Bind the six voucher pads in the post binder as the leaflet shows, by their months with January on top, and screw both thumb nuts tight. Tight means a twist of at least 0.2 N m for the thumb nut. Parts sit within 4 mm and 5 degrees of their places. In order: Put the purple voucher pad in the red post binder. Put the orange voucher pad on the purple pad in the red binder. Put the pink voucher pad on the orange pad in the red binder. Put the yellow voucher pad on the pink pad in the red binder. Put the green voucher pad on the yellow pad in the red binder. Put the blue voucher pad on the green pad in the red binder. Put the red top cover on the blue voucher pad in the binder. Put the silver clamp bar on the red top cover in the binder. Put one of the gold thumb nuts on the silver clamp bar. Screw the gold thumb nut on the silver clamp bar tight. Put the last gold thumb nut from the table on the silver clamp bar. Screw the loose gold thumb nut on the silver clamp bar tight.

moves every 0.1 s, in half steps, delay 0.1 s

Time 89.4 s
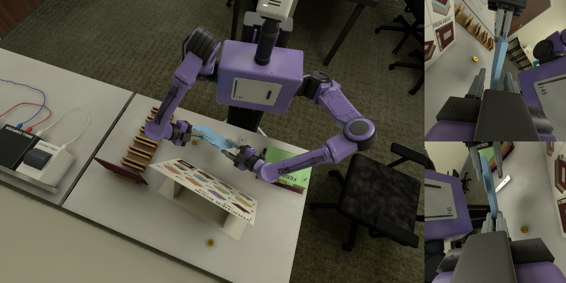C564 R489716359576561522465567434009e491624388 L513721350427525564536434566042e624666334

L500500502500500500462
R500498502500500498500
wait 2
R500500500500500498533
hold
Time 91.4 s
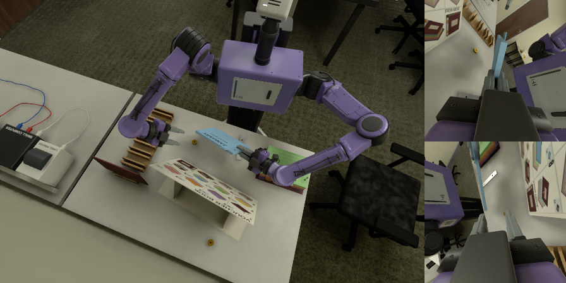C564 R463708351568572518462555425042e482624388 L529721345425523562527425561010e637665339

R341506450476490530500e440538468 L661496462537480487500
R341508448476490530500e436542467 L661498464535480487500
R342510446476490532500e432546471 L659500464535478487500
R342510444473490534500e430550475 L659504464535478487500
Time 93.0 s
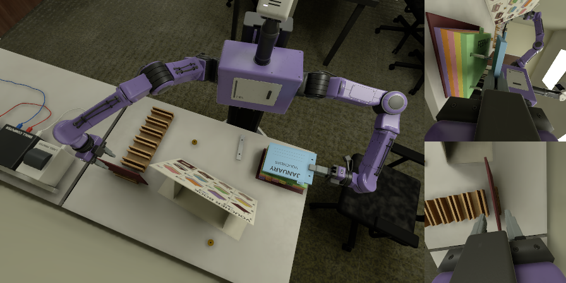C564 R395714327525596492464502407042e452646377 L605733329407512534489401504010e677684379

hold
hold
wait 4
L500496502
hold
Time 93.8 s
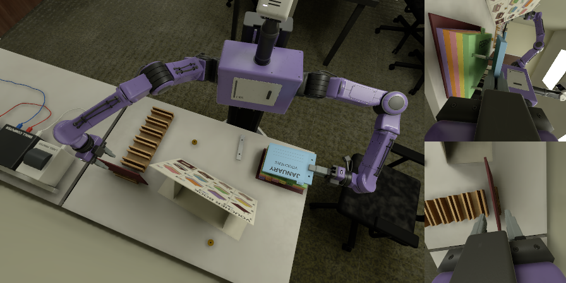C564 R395714327525597492464502407042e452646377 L605734329407512534489401504010e677684378

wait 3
L500498502
L500500502500502500500
L500504502
L500508502
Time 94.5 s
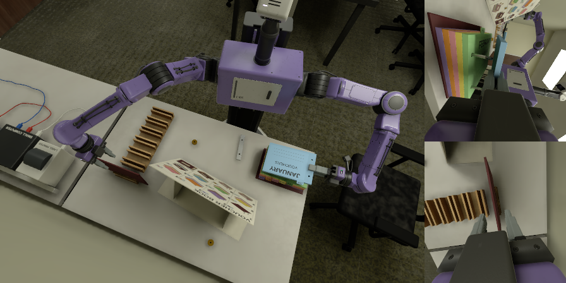C564 R395714327525597492464502407042e452646377 L605734329407512534488401504010e677684379

L498512502
L498512500
L498512502
L500514502
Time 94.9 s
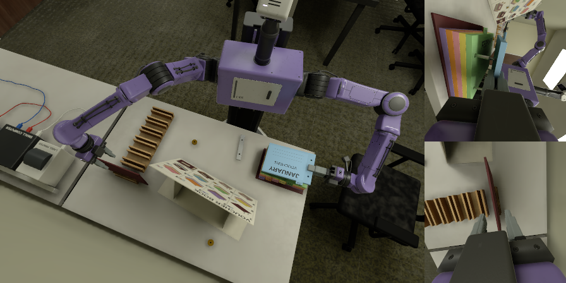C564 R395714327525597492464502407042e452646377 L604736329407513535488401504010e676682376

L498514502
L496512502
L496510502502500502500
L498510504504500504500
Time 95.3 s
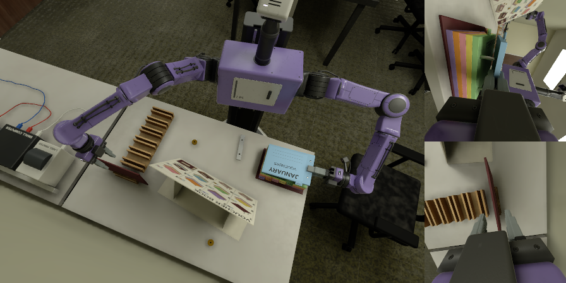C564 R396714327525597492464502407042e452646377 L605738329407512535488401504010e675681374

L498512504503500508500
L498512502503500508500
L498510502
L498504502502500504514
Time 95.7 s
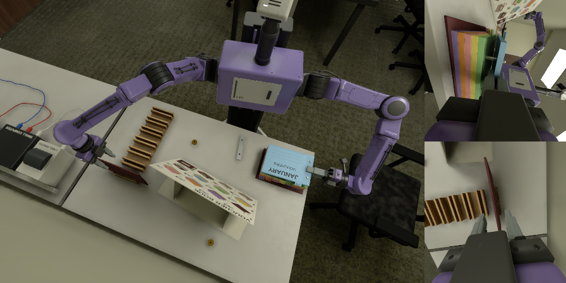C564 R395714327525597492464502407042e452646377 L605740329407509535491400503010e674680371

L498500502502500502504
hold
hold
hold
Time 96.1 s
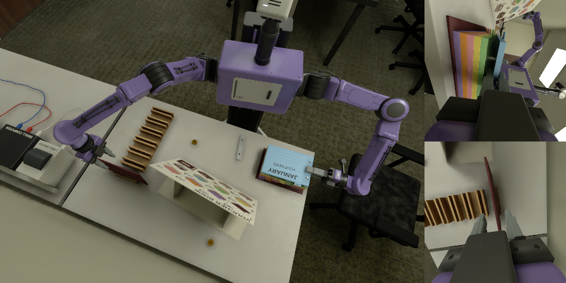C564 R395714327525597492464502407042e452646377 L604741329406507535493400502014e673680370

hold
hold
hold
L498500500
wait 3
R502508500 L506500496
R504520498 L517500493
R510538497 L527498490
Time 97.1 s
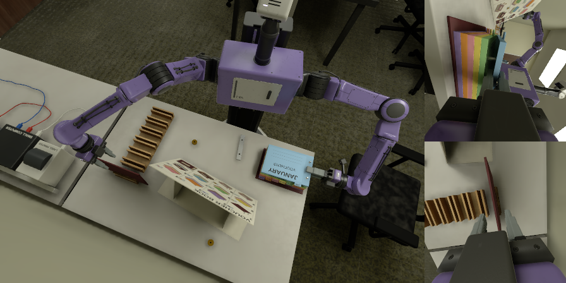C564 R396714327525596492464502407042e452646377 L605741329407507535493400502014e673680369

R512550495 L535496487
R514548495 L539496487
R510538497500500500460 L539494487498502502500
R506522498500500500460 L531480490492506503500
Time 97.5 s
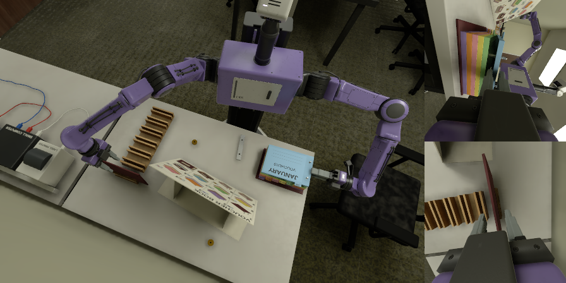C564 R398722326525596492464502407040e453648375 L610740327406507535493400502014e673680369

R502510500500500500475 L520464497485512507500
R502504500 L493440508479518510500
L463426517475522514500
L428424525473524514500
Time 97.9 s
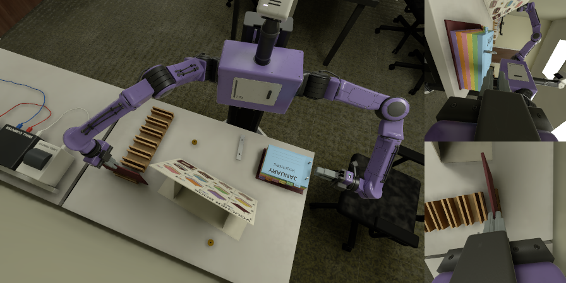C564 R398723326525596492464501407004e453648375 L613734326409507540497401511014e673680370

R500500498 L402434527473524514500
R500488498 L382448525473522512500
R502468502504498500500 L370458524473518510506
R513438517510498499500e513476509 L364468524475514508500
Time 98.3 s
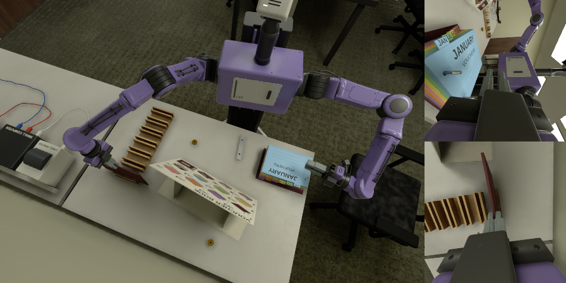C564 R398723326525596492464502407004e454648375 L597723330414507551507404526015e672677369

R529418542520498495500e521464512 L360476524475512508507
R558424581535496487500e537454515 L358482524475512508500
R584444616550496480500e547452515 L354488523473510510508
R605468620550498476500e559450514 L350492523473508510500
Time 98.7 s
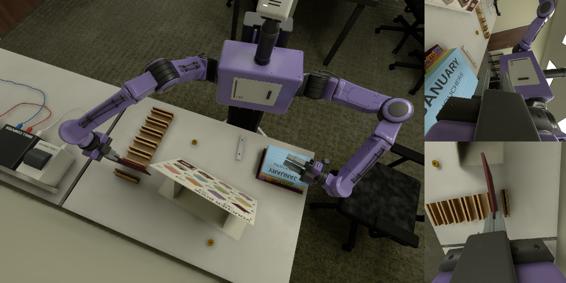C564 R404711334528596504465514407004e457642376 L573719334419511557515409539035e665670360

R622480613544502473500e567450517 L348496519473508510506
R640488589536508469500e569454519 L348498521473506508500
R656496564529516466500e567458521 L348498521473506510500
R663506544521520463500e561462523 L348498523473504510500
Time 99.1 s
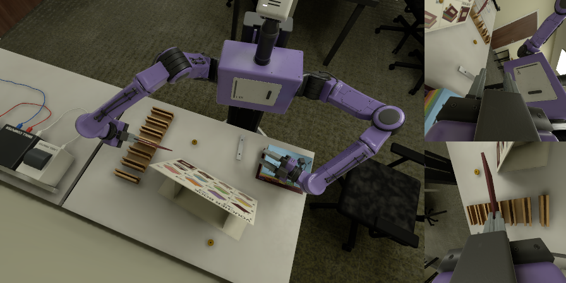C564 R424708352542587525467540414004e468634379 L548718337421516560522417551041e652666348

R664514534517524463500e554466524 L348500523473504510500
R656526528515522465500e545476519 L348500525473504510500
R643534521512522467500e533484514 L350498527473502512504
R611534514508518473500e520492507 L352498527473500512500
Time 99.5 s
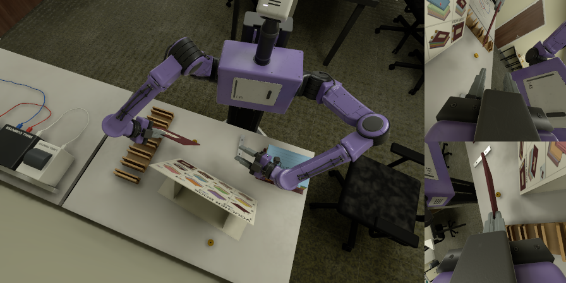C564 R451711357561575526466554423004e478628383 L523718341423520560529427562041e635665338

R580526508505514480500 L360498526473500512497
R544514503503508488500 L386500522479500509500
L419500516485498507500
L455502507492498503500
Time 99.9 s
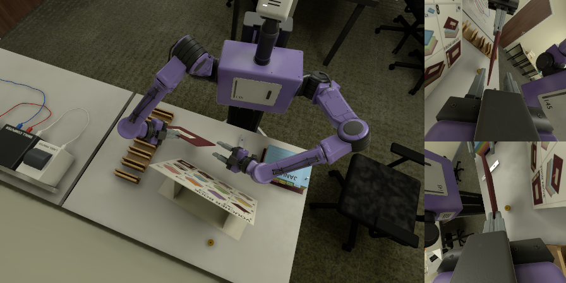C564 R463715359571567523467560428004e481627384 L501717345422524558534438571042e618666333

L480502503
R502500500
hold
L500500500
hold
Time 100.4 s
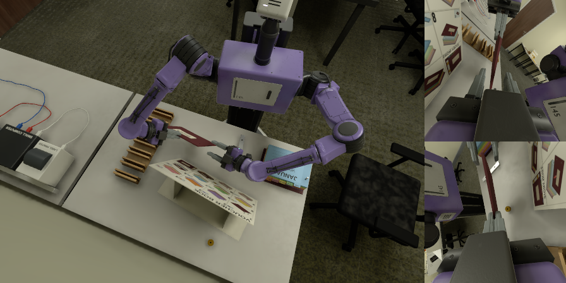C564 R464715359571566523467561428004e481627384 L497717346421525557534441573042e614667333

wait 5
L494504504
L487508511
L472514522
L464516529
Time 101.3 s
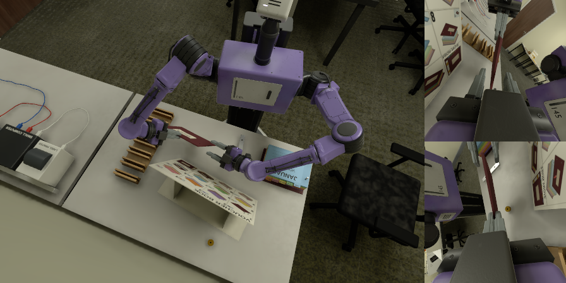C564 R464715359571566523467561428004e481627384 L496718347421524557534441573042e613667333

L464514529
L470510522
L483506513500498500500
hold
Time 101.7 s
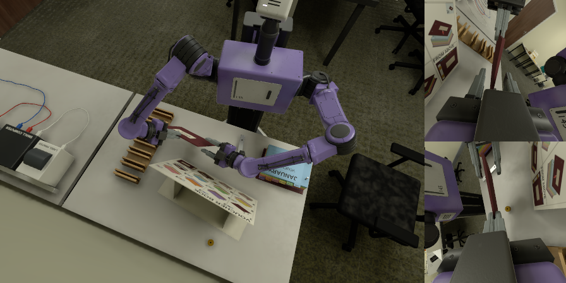C564 R464715359571566523467561428004e481627384 L491720351421525557534441573042e608669332

hold
L500500500500500500460
L500500500500500500460
L500500500500500500463
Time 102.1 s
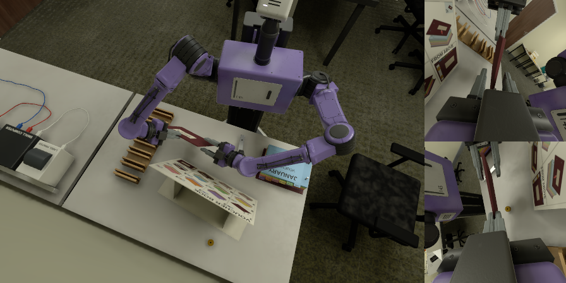C564 R464715359571566523467561428004e481627384 L490721351421524556534441573022e608669332

hold
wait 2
R500500500498500500538
hold
hold
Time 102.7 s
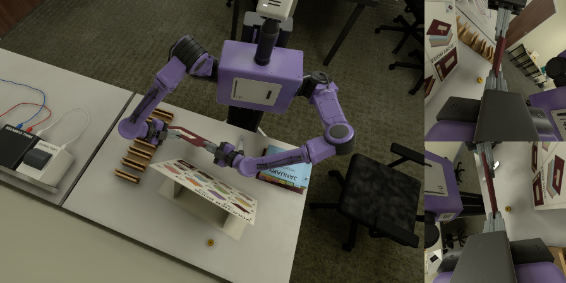C564 R464715359571566523467560427012e481627384 L490721351421525556534441573004e608669332

hold
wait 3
Re481492515
Re468486526
R494492500
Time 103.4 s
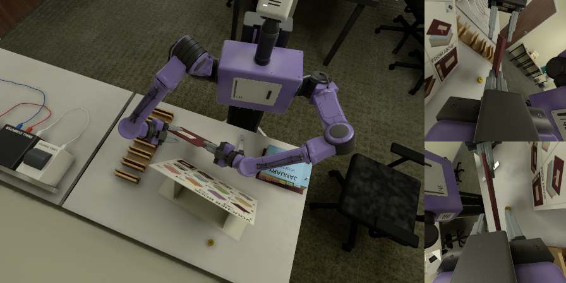C564 R464715359571567523467560427042e481627384 L490721351421525556534441573004e608669332

R482482497
R462468493502506506500e491494511 L510498497502500500500
R445460490501514516500e503492512 L527498494504498498500
R428466503504526532500e527488514 L561498484510498495500
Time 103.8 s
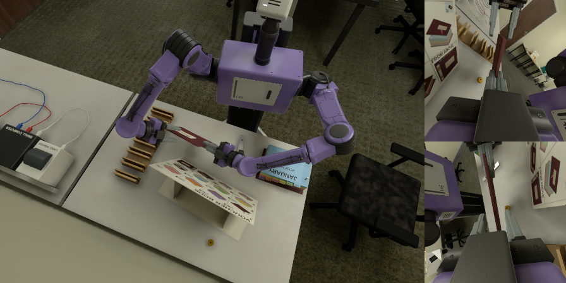C564 R461713358571567522466560427042e476625388 L490721351421525556533440573004e608669332

R420482526505538546500e549486514 L598498479519496489500
R414498548506546557500e568488507 L631496470525494486500
R411510562506552561500e572492503 L649496465529492484500
R407514567505552563500e568496501 L657498461529492484500
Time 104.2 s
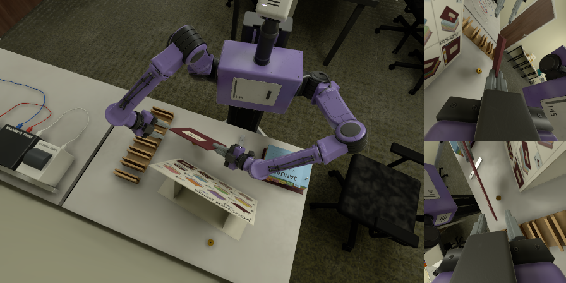C564 R448709361558581512441551437042e482623390 L503721348421524556528433569004e619667333

R404516573505552563500e564504497 L659500462529490486500
R406514573505550563500e563510489 L659500464529490486500
R410510574506548561500e557514486 L661500466529488486500
R425506565506540553500e542506497 L663500468529488486500
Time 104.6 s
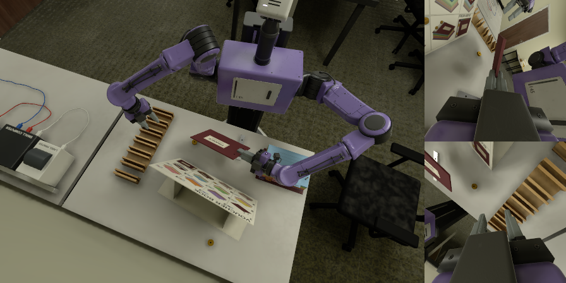C564 R433712372529596501412527461042e492623390 L530721342420522555518421558004e639664341

R442506550505530540500e526502502 L663502472529486486500
R464504531504520524500 L661504472529484486500
L659506472529484486500
R494502506502504506500 L659512472529482486500
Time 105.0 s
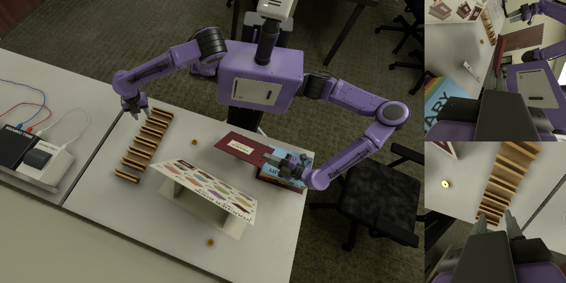C564 R422712381504600500402504480042e497623390 L557721336417520551506411545004e657664353

L661520472529482486500
L654530475531480488500
L646536479529480490500e547542566
L624538481529480492500
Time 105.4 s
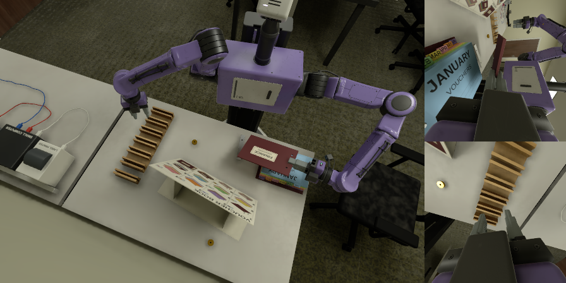C564 R421713382502600501402502482042e498624389 L583724332413519545495405530005e670670367

L603536484527482492500
L577532488525484494500
L553528492524484496500
L532526496518488497500
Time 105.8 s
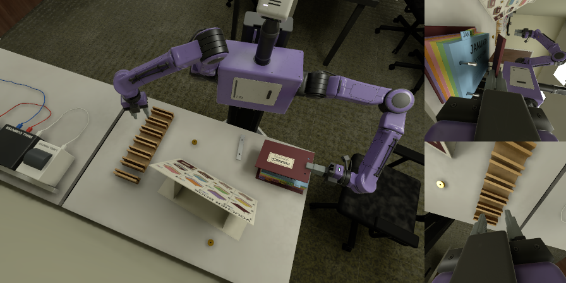C564 R421713382502600501402502482042e498624389 L602730329409517538488402514005e675675375

L516524499512492499500
L506520500
hold
hold
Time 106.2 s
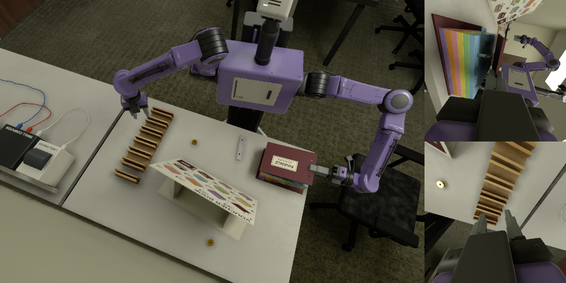C564 R421713382502600501402502482042e498624389 L606734328407515534486401505005e675677375

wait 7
L498498500
hold
hold
hold
hold
L502500500
hold
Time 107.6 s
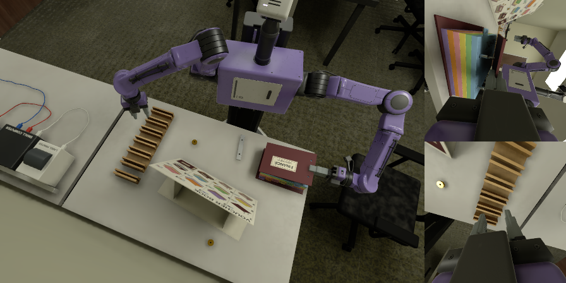C564 R421713382502600501402502482042e498624389 L606734328407515534486401505005e675677375

L502504500502498502500
L502508500504498504500
L502512500504498506500e500518496
L500512500503500508500
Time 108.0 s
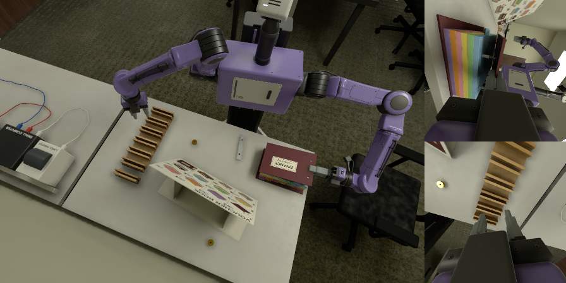C564 R421713382502600501402502482042e498624389 L606735328407514534487401504005e675677375

L500512502503500508500
L498512502503500508500
L498514500501500508500
L498512500501500508500
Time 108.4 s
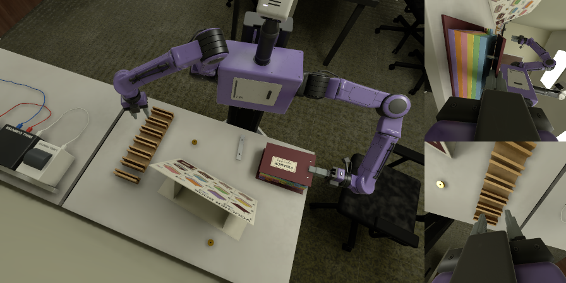C564 R421713382501600501402502482042e498624389 L606738328406509534491400502004e674679373

L500510500502500506500
L500506500502500504500
L500502500502500502514
L500500500502500502505
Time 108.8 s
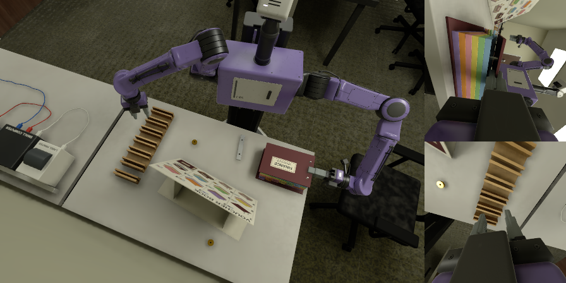C564 R421713382501600501402502482042e498624389 L606739328406506534494400502004e673679370

hold
L500502500500500500500
hold
hold
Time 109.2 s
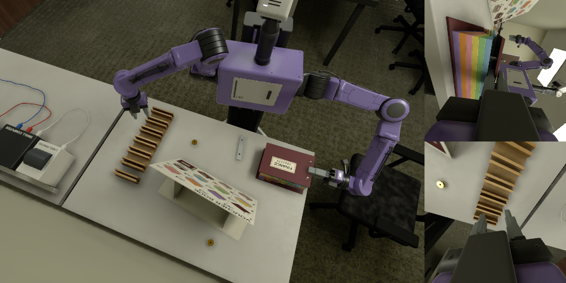C564 R421713382502600501402502482042e498624389 L606739328406506534495400501009e672679369

hold
L508498499
L519498493
L531498488
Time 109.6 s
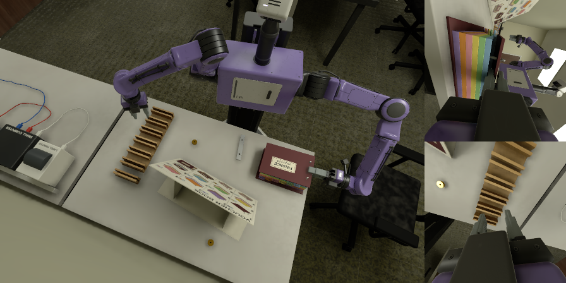C564 R421713382502600501402502482042e498624389 L607739328406506534494400502009e673679369

L537498487
L541498485
L541496487498502500500
L531492490492508501500
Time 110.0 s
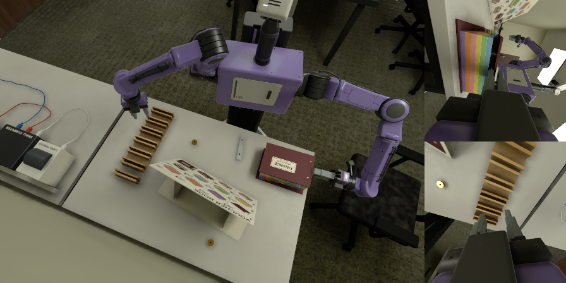C564 R421713382502600501402502482042e498624389 L613739326406506534494400501009e672679369

L518488497484514501500
L506480502476520502500
L498474506470526502500
L487466513462534503500
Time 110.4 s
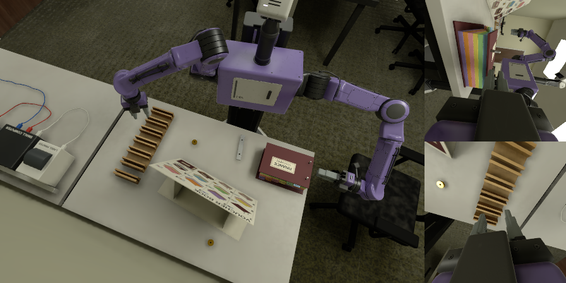C564 R421713382502600501402502482042e498624389 L616737325409509541495401511009e672679367

L474460520456544505500
L454460531447552508500
L435464539443560510500
L418476548443564510500
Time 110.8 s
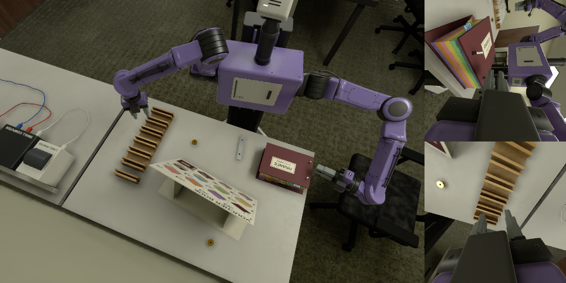C564 R421713382501600501402502482042e498624389 L611731329421519558505407537009e670675366

L408486553443566510505
L402496557443566512500
L400502557443566512504
L396506556443568512500e451468456
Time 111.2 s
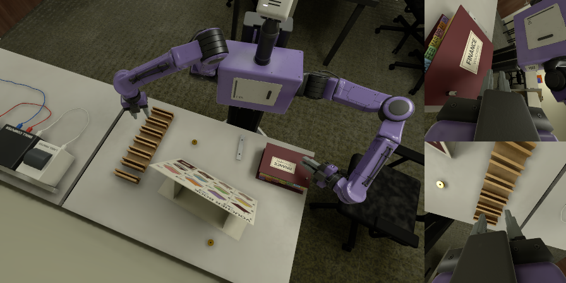C564 R421713382501600501402502482042e498624389 L596728337445538575529425559018e665668360

L394508556443566512510e443466454
L392512556443566514500e435466453
L392514554443566516510e425462452
L392516554443566516500e417462454
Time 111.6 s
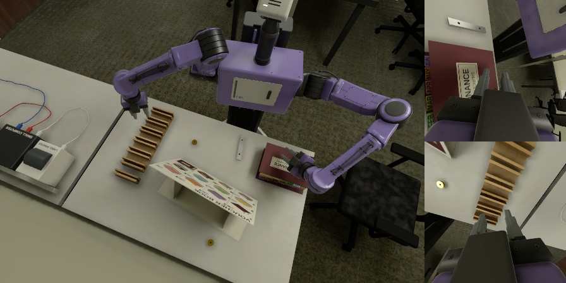C564 R421713382501600501402501482042e498624389 L578730346472560575558448563038e656663352

L394520552445566516507
L396526548445566516500
L398532547445566518500
L401538543445566518500
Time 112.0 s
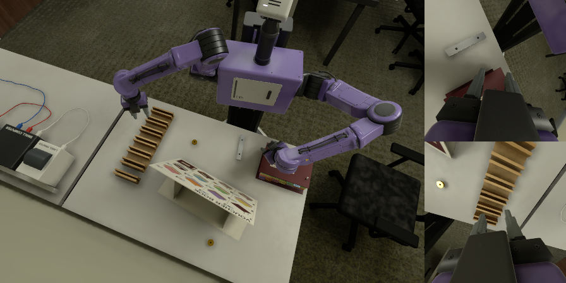C564 R421713382501600501402501482042e498624389 L561734355493580559584472547045e640656345

L405542541444566520500
L409546539446566520500e385478483
L415548534446566520500e386482492
L428548529449566518500e394484498
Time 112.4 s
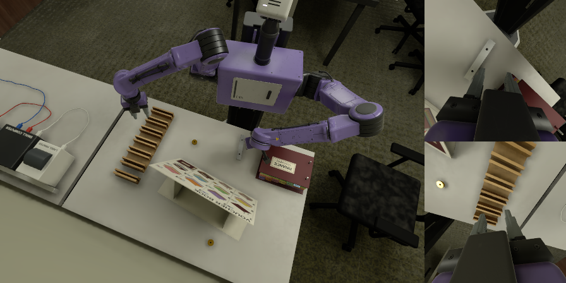C564 R421713382501600501402501482042e498624389 L545741361503595532598492516045e621651340

L442544520451560518500
L463534511461548515500
L480524503473534510500
L492512499483518507500
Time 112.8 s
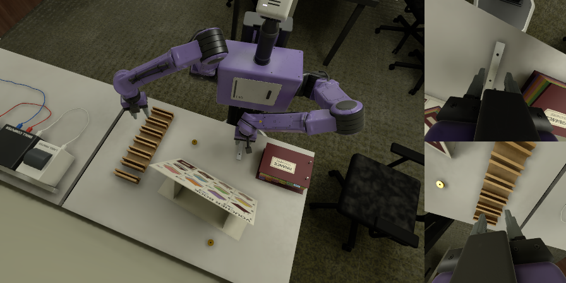C564 R421713382501600501402502482042e498624389 L536748365500600506599500483045e605648340

L496506498492508503500
hold
hold
hold
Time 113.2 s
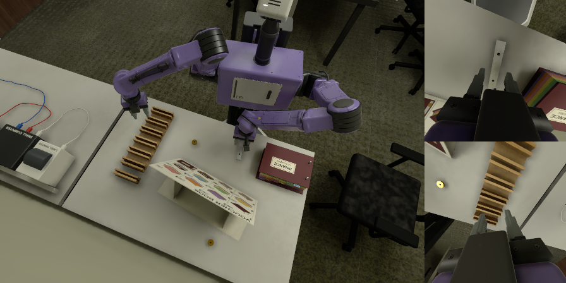C564 R421713382502600501402502482042e498624389 L535749365499600500597501478045e602647341

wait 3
L502508500
L502520498
L502538498
L500548498500500498500
L500548498
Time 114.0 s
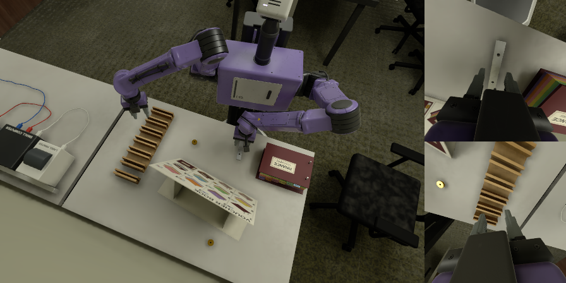C564 R421713382502600501402502482042e498624389 L535752364499600501597501478045e601648341

L500536500
L500522500
hold
hold
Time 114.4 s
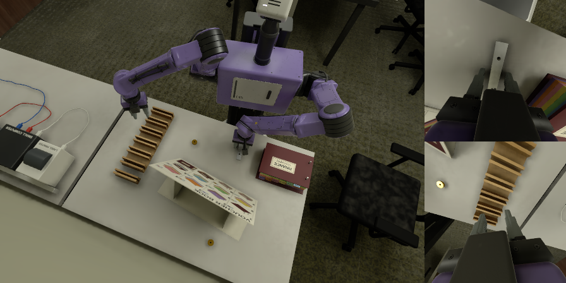C564 R421713382502600501402502482042e498624389 L535758364500600501597500478045e597651339

L500500500500500500460
L500500500500500500460
L502500500500500500460
L500500500500500500490
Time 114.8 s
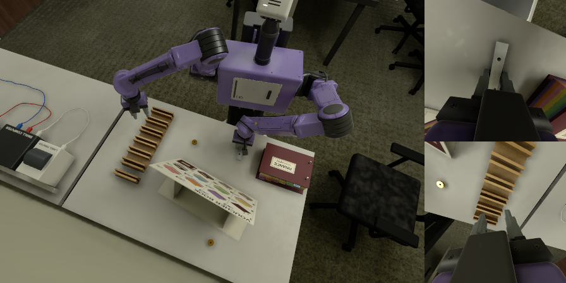C564 R421713382502600501402502482042e498624389 L535759364500600501598500478021e597652339

L500500502500500500490
L500500500500500500490
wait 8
L502486500500500502500e514498499
L506468496500502502500e530490500
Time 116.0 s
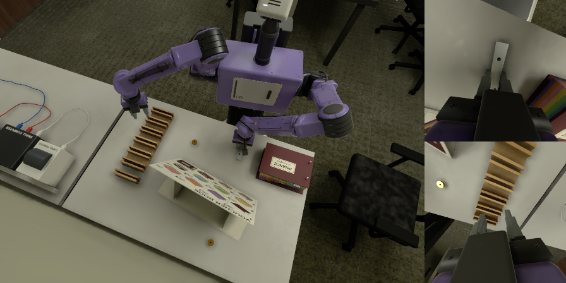C564 R421713382502600501402502482042e498624389 L535759364500600501598500478021e597652339

L523438484502506504500e570478505
L545416467502510504500e607470512
L570404449502512504500e643474521
R502498500 L589404438502512504500e662484530
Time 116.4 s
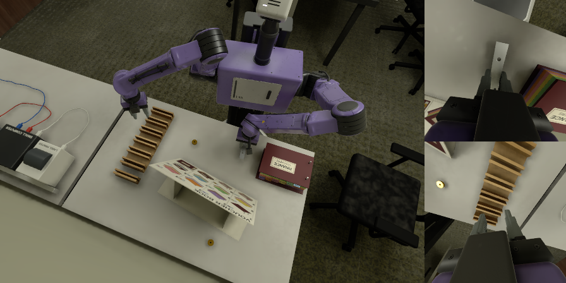C564 R421713382502600501402502482042e498624389 L540749361497600501597503474021e606649340

L605416430504510502500e669502541
L618434426506508500500e669520549
L628452427506506498500e660540558
L634468430508504499500
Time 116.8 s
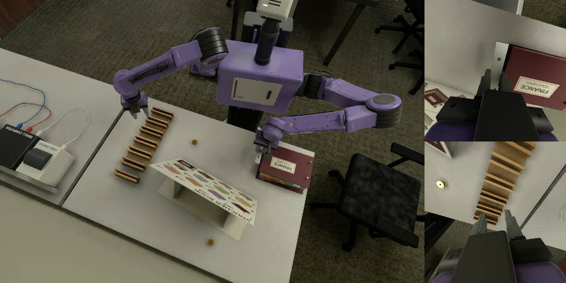C564 R421713382502600501402502482042e498624389 L557735349495600503595506469021e634648346

L637478434506504500500
L639486436
L637490442502502502500
L630494447500502502500
